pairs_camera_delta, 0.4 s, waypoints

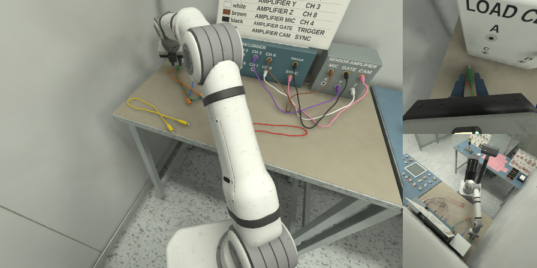R -111 -320 852, 2 18 98, 100 2 -2, 22. Base. Head -10 49. Camera 475, 0 -65 -76

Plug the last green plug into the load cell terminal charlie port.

position x=+1 y=+10 z=+25 rotation rx=+0.1 ry=-0.6 rz=-0.6 | base forward=+0 left=+0 turn_left=+0.0
